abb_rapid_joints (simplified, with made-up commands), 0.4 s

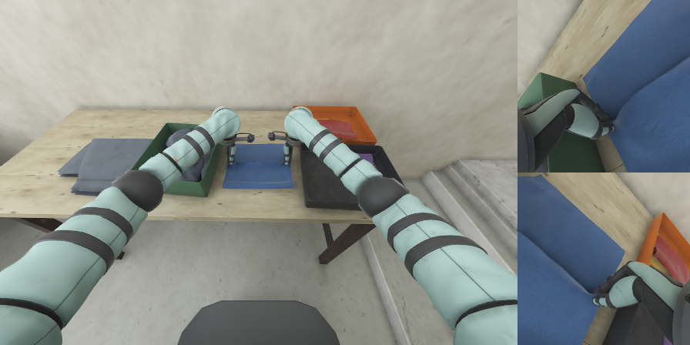R joints 71 22 -37 57 73 -106 78, 634 -110 827, -37 6 -93, 92 -15 -37, 0, tips 12 32 106, 18 40 105, 3 38 106. L joints 75 21 -43 53 75 -107 78, 634 107 826, -38 4 -92, -91 -16 37, 0, tips 13 -33 105, 17 -41 105, 4 -41 105. Torso joints 202. Base. Head 0 40. Camera 169 0 1321, 64 0 -77, 0 -100 0
T_ROB_R: MoveAbsJ [71.0,21.5,-36.8,56.8,73.3,-106.2,77.6], v10, fine, tool0;
T_ROB_R: g_MoveTo 0.0;
T_ROB_R: Set_thumb [12.0,32.5,105.6];
T_ROB_R: Set_index [17.9,40.4,104.9];
T_ROB_R: Set_middle [2.7,38.2,105.8];
T_ROB_L: MoveAbsJ [74.9,20.6,-43.5,52.7,74.9,-106.7,77.6], v10, fine, tool0;
T_ROB_L: g_MoveTo 0.0;
T_ROB_L: Set_thumb [12.6,-32.6,104.5];
T_ROB_L: Set_index [17.2,-41.2,105.2];
T_ROB_L: Set_middle [3.9,-40.9,104.9];
Set_torso [202.2];
Set_base [0.0,0.0,0.0];
Set_head [0.0,40.0];

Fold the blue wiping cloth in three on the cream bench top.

T_ROB_R: MoveAbsJ [72.0,20.9,-36.8,53.9,72.4,-104.3,75.4], v30, fine, tool0;
T_ROB_R: Set_thumb [13.5,48.8,100.0];
T_ROB_R: Set_index [16.6,31.4,101.3];
T_ROB_R: Set_middle [3.7,34.7,103.7];
T_ROB_L: MoveAbsJ [75.7,19.9,-43.6,50.0,73.9,-104.8,75.6], v30, fine, tool0;
T_ROB_L: Set_thumb [13.6,-43.8,100.7];
T_ROB_L: Set_index [16.6,-33.5,102.6];
T_ROB_L: Set_middle [4.1,-38.4,103.5];
